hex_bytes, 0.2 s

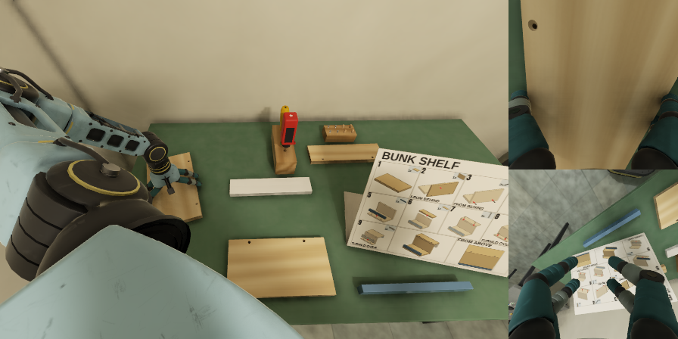R 431 350 18, 18 94 29, -84 0 54, 41, tips 19 -28 131, 19 28 131, -19 28 131, -19 -28 131. L -279 660 414, -1 100 0, -87 -1 -48, 112, tips 18 92 115, 19 -89 118, -19 -92 115, -19 89 118. Base. Head 42 52. Camera 667, 0 79 61, 100 0 0

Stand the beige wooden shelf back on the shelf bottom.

800800800800800800A1A8008008008008008008008008008008008008908447FE81180762F000800800800800800800800800800800800800800800800800800
